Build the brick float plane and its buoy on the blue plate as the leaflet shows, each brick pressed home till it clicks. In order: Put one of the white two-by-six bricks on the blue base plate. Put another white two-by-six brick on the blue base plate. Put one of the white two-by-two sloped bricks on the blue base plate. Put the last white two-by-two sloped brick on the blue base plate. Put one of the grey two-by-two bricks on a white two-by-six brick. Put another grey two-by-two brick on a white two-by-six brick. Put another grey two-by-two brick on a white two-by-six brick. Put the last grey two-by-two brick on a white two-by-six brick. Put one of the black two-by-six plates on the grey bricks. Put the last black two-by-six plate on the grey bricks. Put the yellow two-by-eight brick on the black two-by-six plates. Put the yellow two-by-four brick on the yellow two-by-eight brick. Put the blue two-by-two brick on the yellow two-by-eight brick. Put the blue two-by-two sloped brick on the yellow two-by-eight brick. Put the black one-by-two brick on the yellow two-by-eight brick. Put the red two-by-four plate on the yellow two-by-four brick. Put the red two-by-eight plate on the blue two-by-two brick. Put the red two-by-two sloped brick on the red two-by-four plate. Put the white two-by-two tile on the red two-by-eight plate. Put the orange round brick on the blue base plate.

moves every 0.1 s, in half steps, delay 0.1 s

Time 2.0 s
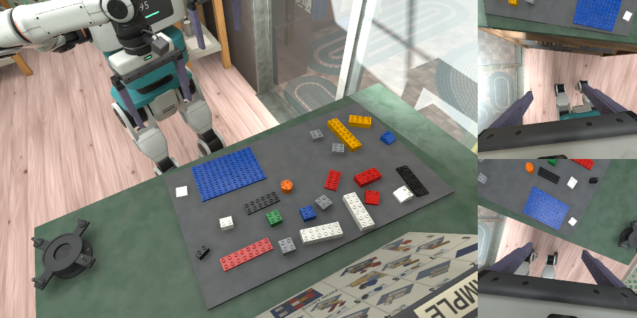C551 R441624393500600500423500436128e367567396 L473620468500600500423500436128e513564531

hold
B505500505
B517500518
B533501534
R506504497 B546502546
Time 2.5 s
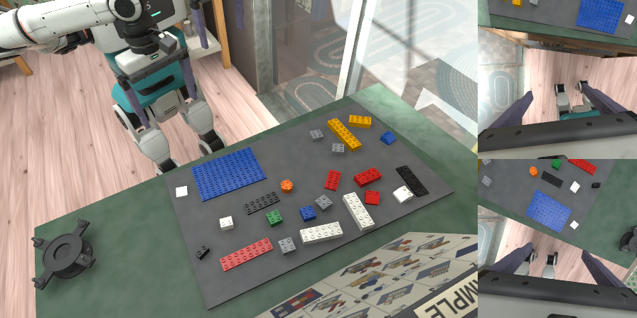C551 R448623392501600500425500433128e371567394 L477620468501600500426500433128e515564531

B551502551
R504502502 L502500501 B549502549
B540502541
B526501527
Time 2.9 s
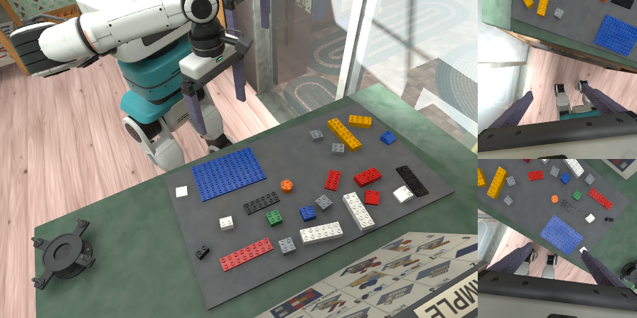C551 R481624386500600500436500423128e403567377 L499620465500600500436500423128e525564534

R496496500 B510500510
L495498502 B502500494
B502500481
B507500471
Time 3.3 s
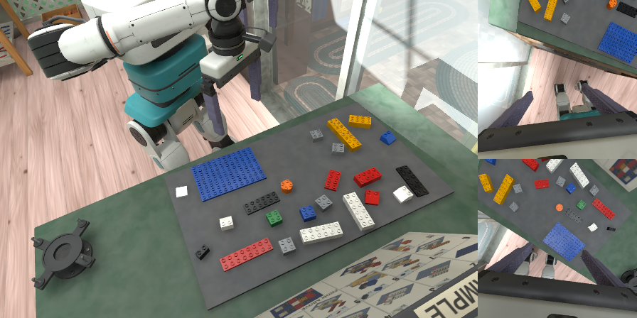C551 R486623384500600500437500422128e414567372 L503620464500600500438500422128e529565534

R502504496 L503502495 B511500460
B514499450
R496500498 B516499442
B518499435
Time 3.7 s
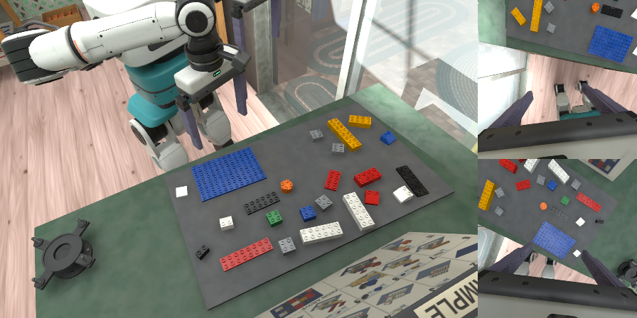C551 R475624372500600500428500431128e403567370 L502620449500600500428500431128e536564518

B519499429
B520499425
R498500499 L498500499 B520499423
L498500499 B520498423
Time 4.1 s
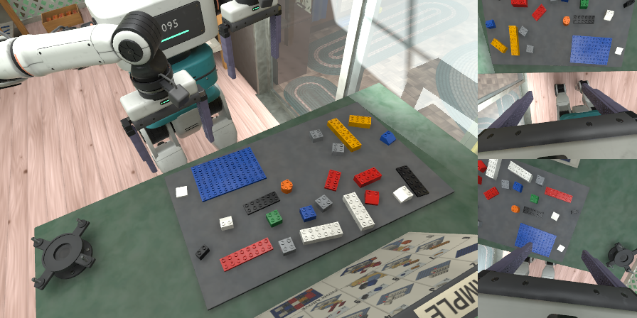C551 R453624355500600500414500448128e383567370 L497620425500600500415500448128e545564485

B520498425
B519499428
B518499432
B516499439
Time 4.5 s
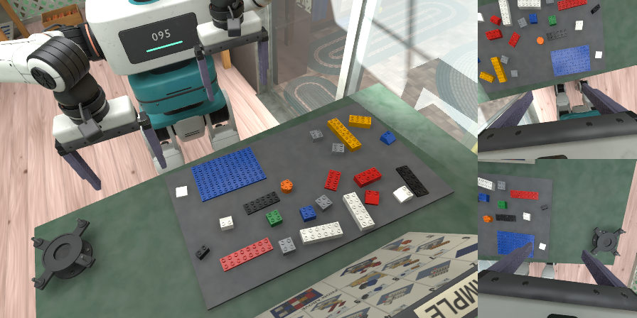C551 R428624344500600500405500469128e362567374 L485620401500600500405500469128e546564449

B514499447
B511500456
B509500467
R504500502 L504500502 B506500478
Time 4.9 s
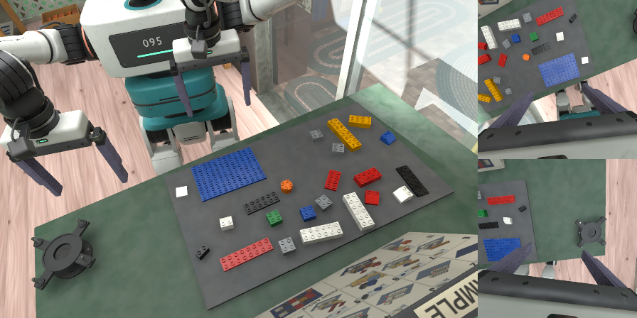C551 R409624339500600500401500484128e348567380 L475620387500600500401500484128e542564423

B503500489
hold
hold
hold
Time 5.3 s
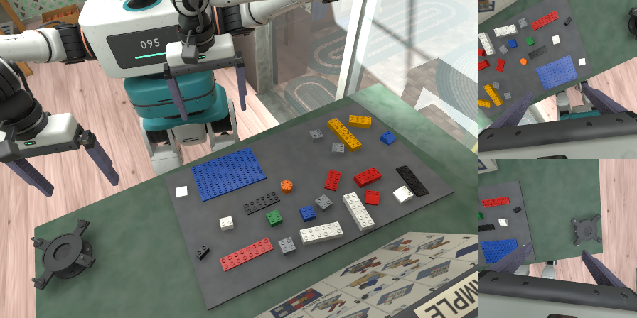C551 R406624339500600500401500487128e345567381 L473620385500600500401500487128e540564417

L500500500
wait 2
L515500485500510500500
L534504468500524500500
L560520446500544500500
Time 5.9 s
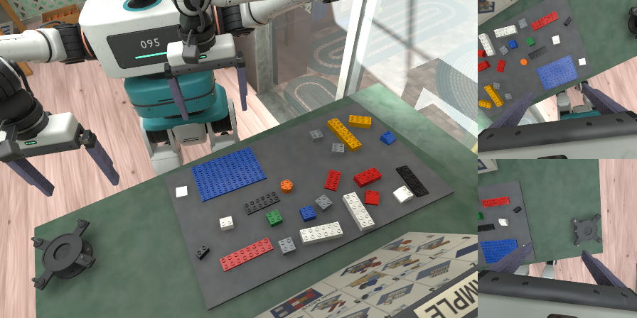C551 R406624339500600500401500487128e345567381 L474620384500600500401500490128e541565417

L581538428500560500460
L594562417500568500460e530554503
L598584415498570499460
L596594414498570499460
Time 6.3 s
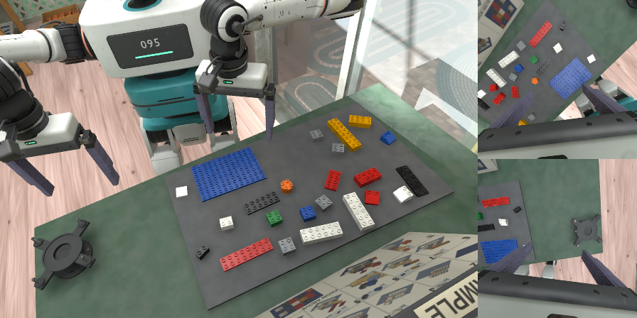C551 R406624339500600500401500487128e345567381 L490628369499600501405499530125e547575417

L596598414498570499460
L598600413496570498463
L597598412496570498500
L594594413496570498500e483538472
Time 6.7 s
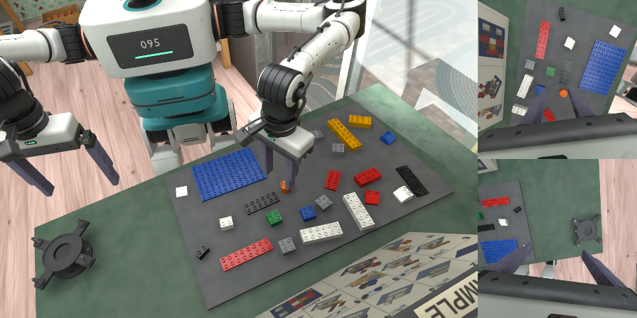C551 R406624339500600500401500487128e345567381 L511649351499600501433498575048e549588415

L588586419496566498500
L569564437496550498500
L544540458496532498500
L522516478496516498500
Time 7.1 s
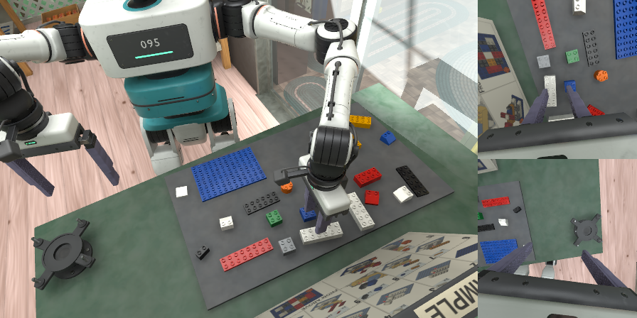C551 R406624339500600500401500487128e345567381 L530667334499600502474498597048e544597407

L505504491496506498500
L499500497
hold
L498502499
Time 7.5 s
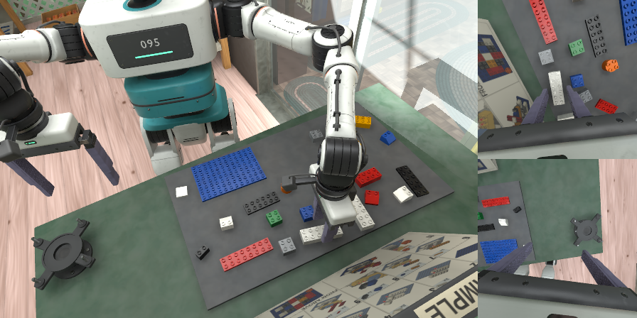C551 R406624339500600500401500487128e345567381 L532669332500600500481500598048e542598406

L498514499
L498528499
L499528497
L499520497
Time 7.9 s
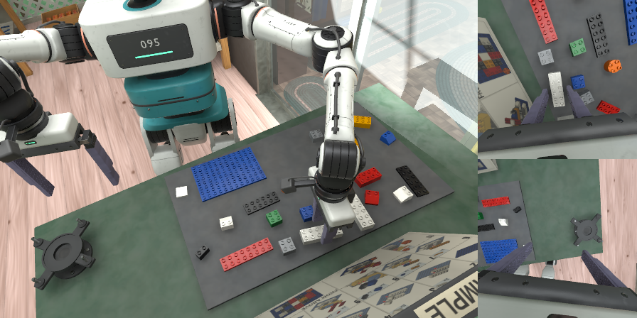C551 R406624339500600500401500487128e345567381 L532672331500600500481500598048e542599406

L500512500
L500504500500500500460
L500500500500500500460
L500500500500500500460
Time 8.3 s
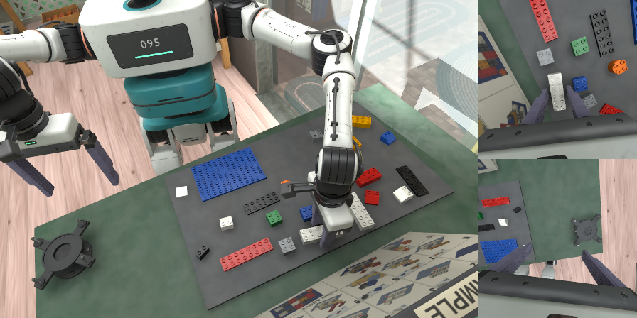C551 R406624339500600500401500487128e345567381 L532675331500600500481500598048e542601405

L500500500500500500465
L500498500
L500482500
L496464503
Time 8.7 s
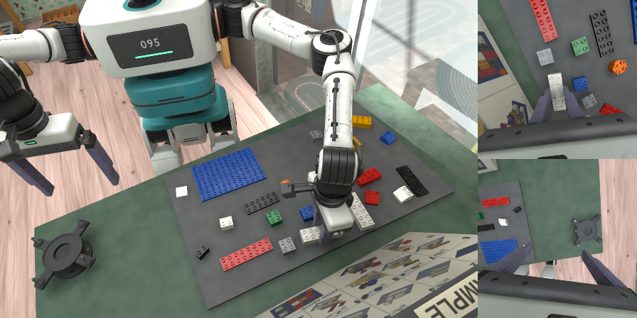C551 R406624339500600500401500487128e345567381 L532675331500600500481500598031e542601405

L480460516500498500500
L458466534500496500500e521478523
L433478552500494500500e524476527
L413494566502492501500
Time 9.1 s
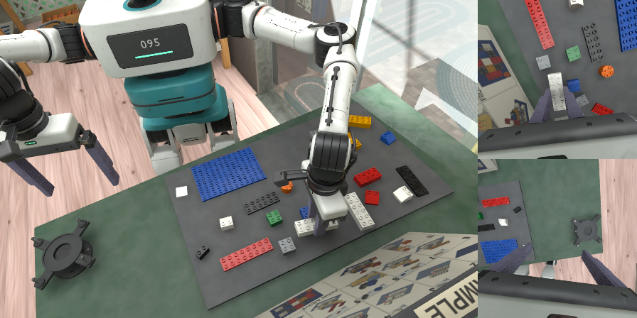C551 R406624339500600500401500487128e345567381 L527668335500600499480501598031e545597408

L402502574502492501500
L401500576504492502500
L401500576504490502500
L401500576501490503500
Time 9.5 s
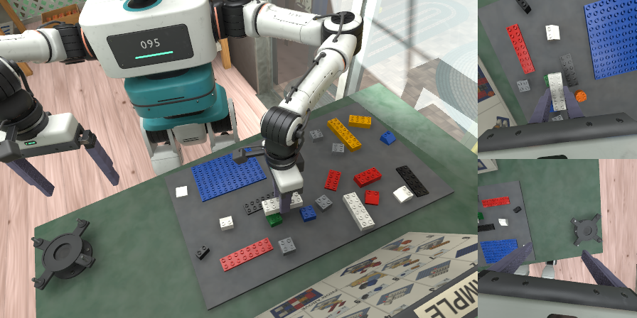C551 R406624339500600500401500487128e345567381 L508667350501600499474501597031e549595413

L401500576501492503500e490490490
L402502574504492502500e483486481
L414510564504492502500
L430518553502494501500
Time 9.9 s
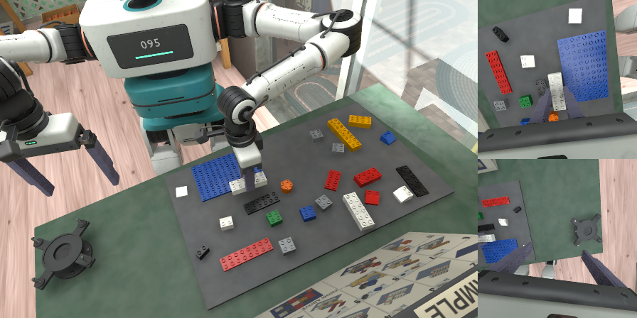C551 R406624339500600500401500487128e345567381 L487667367500600499467501595031e547593411

L457524533
L481524514502498501500
L494516503
hold
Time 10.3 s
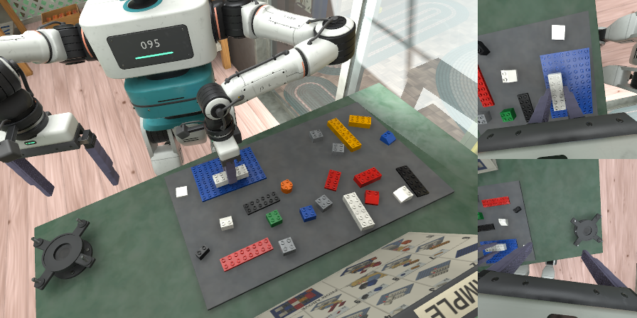C551 R406624339500600500401500487128e345567381 L476671375500600500464500593031e543595407

hold
hold
L501506498
L501510498
hold
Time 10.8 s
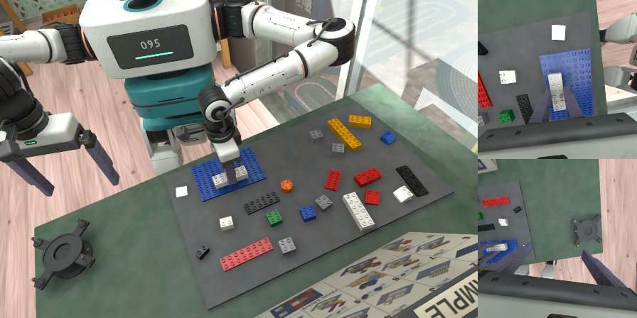C551 R406624339500600500401500487128e345567381 L476673374500600500464500593031e543595407

L500504500
hold
hold
L500504500500502500510
L500504500500502500508
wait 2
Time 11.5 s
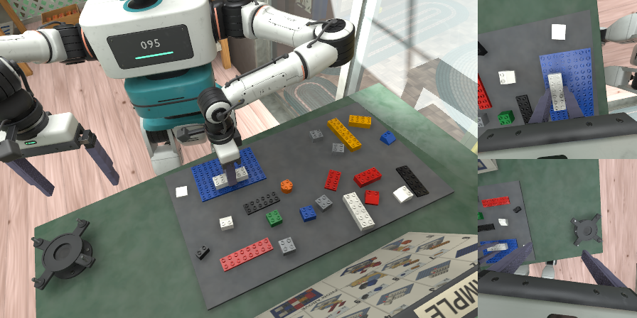C551 R406624339500600500401500487128e345567381 L476673374500600500465500594034e543596407

hold
hold
L500488500
L500466500
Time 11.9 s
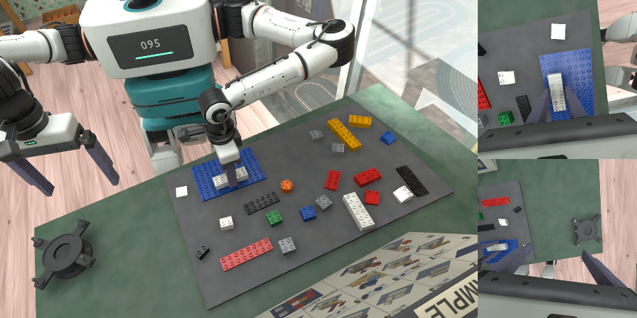C551 R406624339500600500401500487128e345567381 L476673374500600500465500594039e543596407

L500462500500500500474
hold
hold
hold
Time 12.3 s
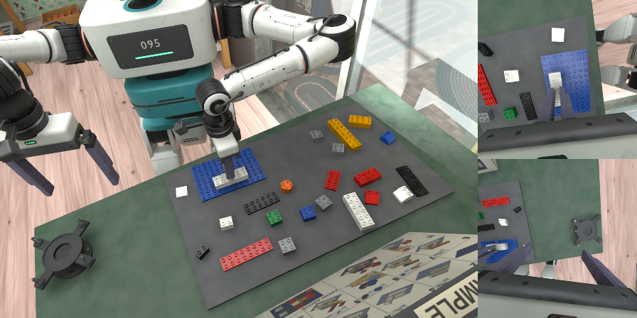C551 R406624339500600500401500487128e345567381 L476668374500600500465500594013e543593407

L500504500
L500510500
L500516500
L502522501
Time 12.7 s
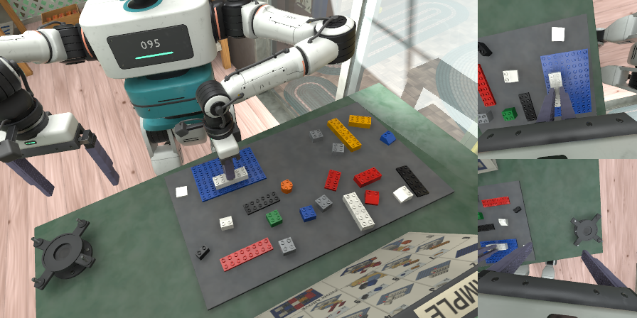C551 R406624339500600500401500487128e345567381 L476669374500600500465500594013e543594407

L502528501
L502536501
L502540501
L502540501
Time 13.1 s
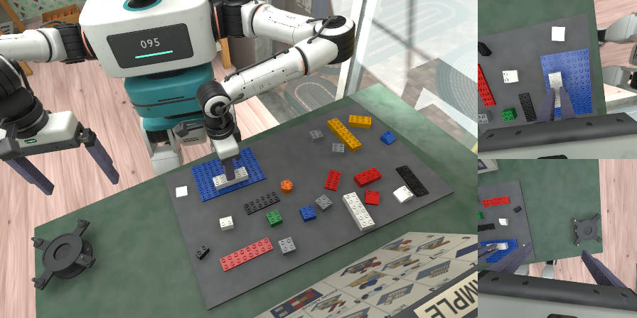C551 R406623339500600500401500487128e345567381 L476670374500600499465501594013e544595407

L502538501
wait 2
L502518501
L502500501
L502488501e503486504
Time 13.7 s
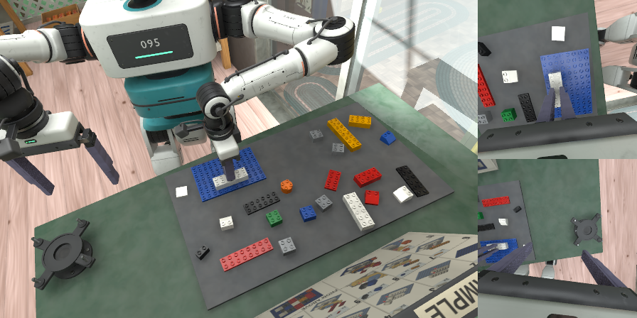C551 R406624339500600500401500487128e345568381 L476670374500600500465500594013e543595407

L507478499500496500500
L531482490500482500500
L561494477500468500500
L592502466500452500500
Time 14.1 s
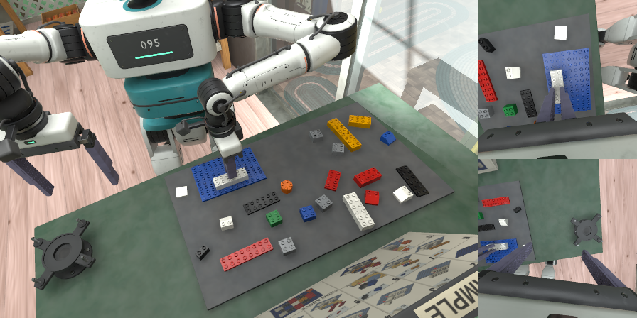C551 R406623339500600500401500487128e345567381 L479667373500600500459500591013e545593409

L614502460500440500535
L622500458500436500500
L623500456498434499500e529502543
L623500456498434499500e520496534
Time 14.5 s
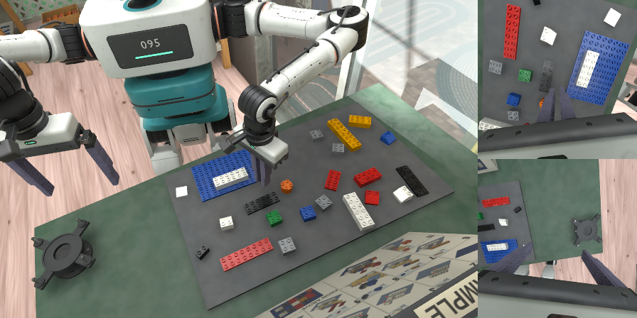C551 R406624339500600500401500487128e345567381 L502667365499600501426499567013e554595420

L624500454499434497500
L624500457501434498500
L623500456498436499500
L620500457498436499500
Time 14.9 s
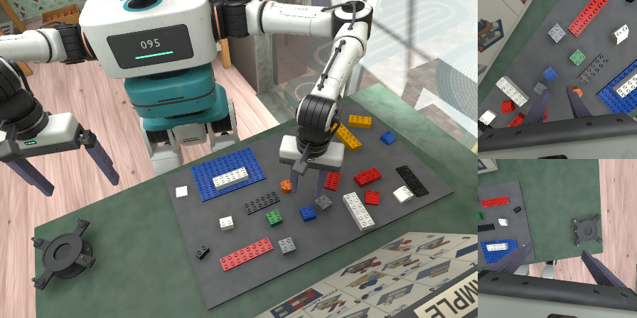C551 R406624339500600500401500487128e345567381 L529667355499600501403499522048e557595425

L615502458499440497500
L586508468499454497500e487498474
L556514478499470497500
L527508488499486497500
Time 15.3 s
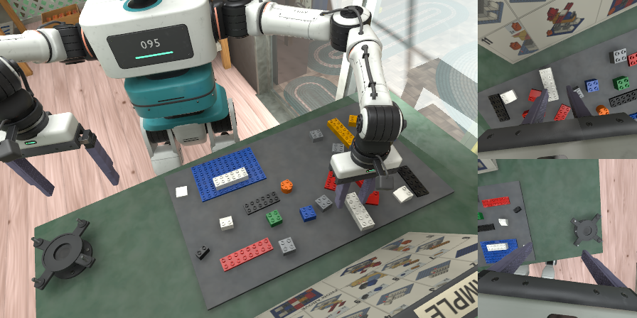C551 R406624339500600500401500487128e345567381 L553668347499600501402499479048e555596422

hold
L499500497498500499500
hold
L498504499
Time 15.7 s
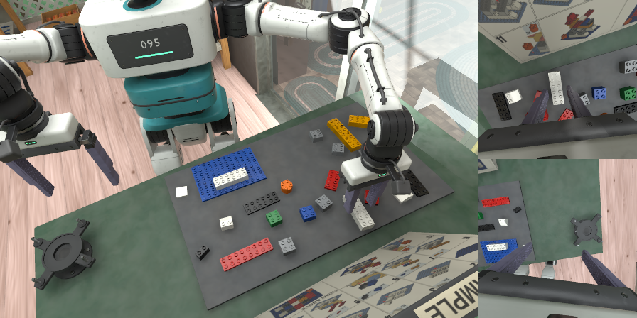C551 R406624339500600500401500487128e345567381 L557669345500600500404500473048e554597420

L498516499
L498530499
L498530499
L498522499
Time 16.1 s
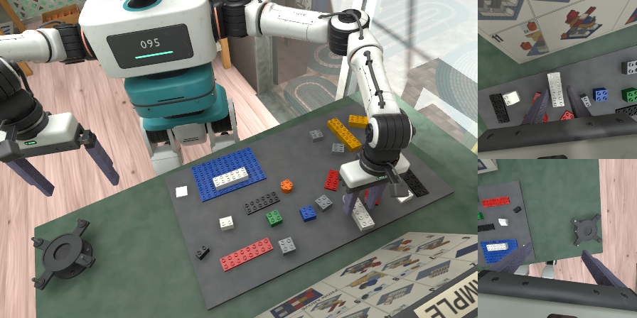C551 R406624339500600500401500487128e345567381 L556672345500600500404500473048e554598420

L498510499
L500504500500500500460
L500502500500500500460
L500502500500500500460
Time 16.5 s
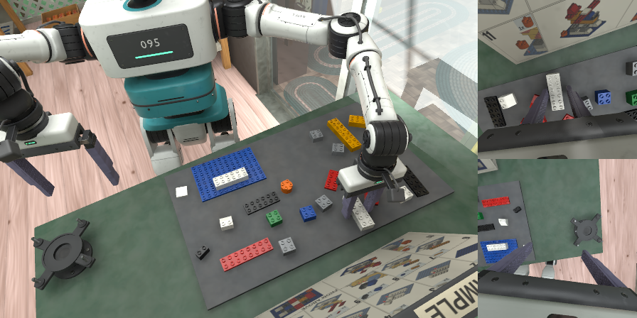C551 R406624339500600500401500487128e345567381 L556675345500600500404500473048e554599420

hold
L500500500500500500460
L500500500500500500490
L499496502500500500490
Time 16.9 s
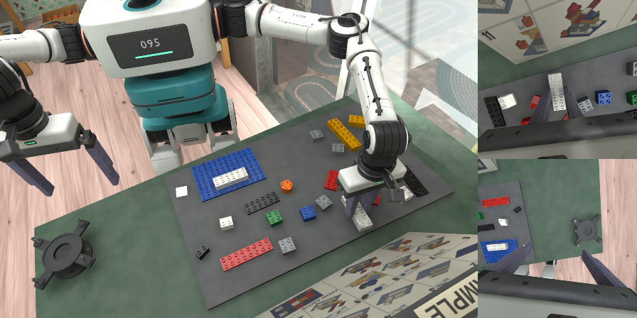C551 R406624339500600500401500487128e345567381 L556675345500600500404500473031e554599420

L491480504500504500490
L475460512500512500500
L446440527500528500500
L415434542500542500500
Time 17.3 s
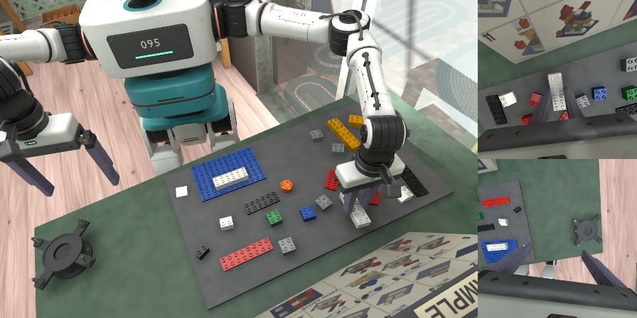C551 R406624339500600500401500487128e345567381 L554671346500600500403500477031e555598421

L397454555502550501500e515480531
L387482559502556501500e509484521
L385496560502558501500
L385500560504556502500
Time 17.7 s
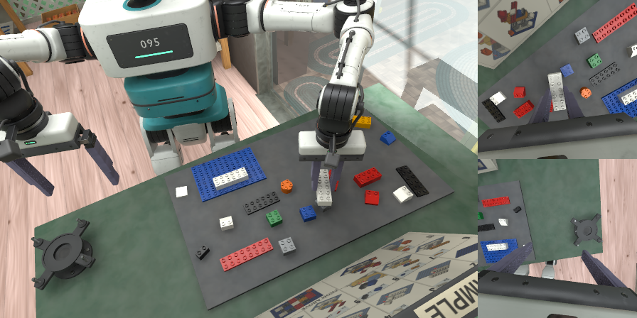C551 R406624339500600500401500487128e345567381 L533661357501600499401501513031e559593428

L385500560504556502500
L383502559504558502500
L383502559502558501500
L383502559502556501500e477488460
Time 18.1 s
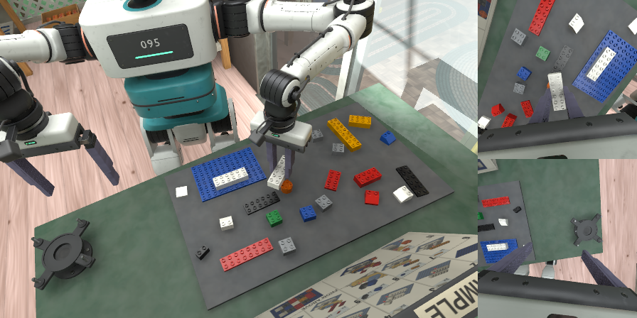C551 R406624339500600500401500487128e345567381 L508661370501600499415501553031e558593426

L383504559501556503500e466488449
L386512558503556504500e460490444
L399532551504550502500
L415546542502542501500
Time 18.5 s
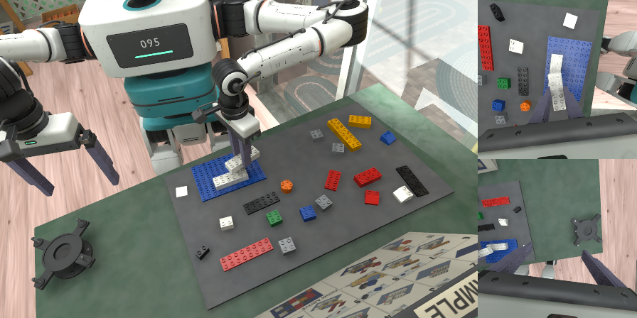C551 R406624339500600500401500487128e345567381 L483662383501600499445501583031e550590416

L446546527501526503500
L477534512499512502500
L494518503
hold
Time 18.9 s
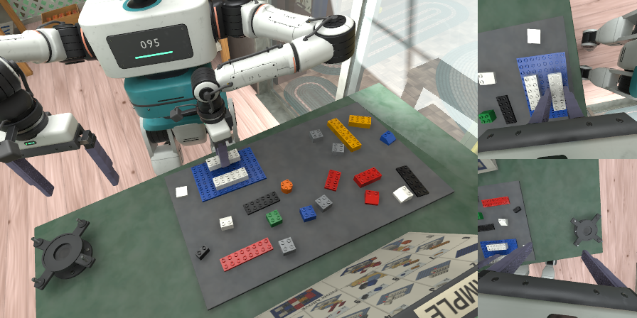C551 R406624339500600500401500487128e345567381 L471671389500600500464500593031e543594407

hold
L500500500
hold
L500506500
L501510498
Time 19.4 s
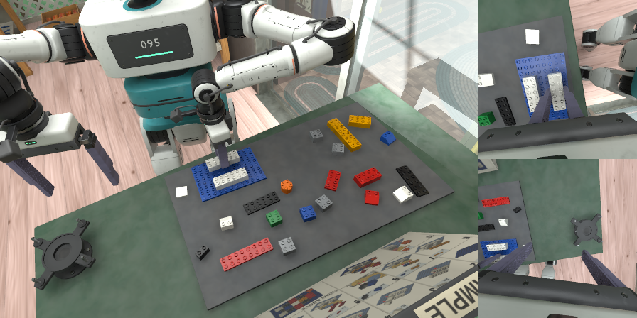C551 R406624339500600500401500487128e345567381 L471672389500600500464500593031e543594407

L503508499
hold
hold
L500504500500500500510
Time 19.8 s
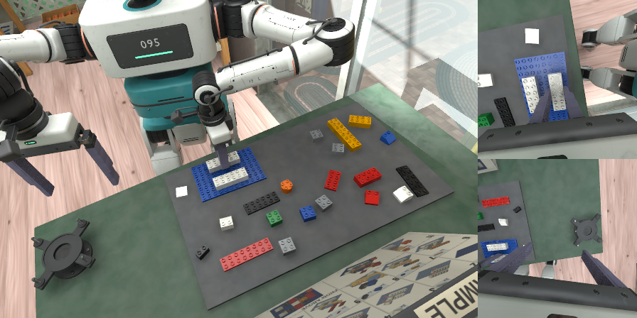C551 R406624339500600500401500487128e345567381 L471673389500600500464500593031e543595407

L500504500500500500508
hold
hold
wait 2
L500494500
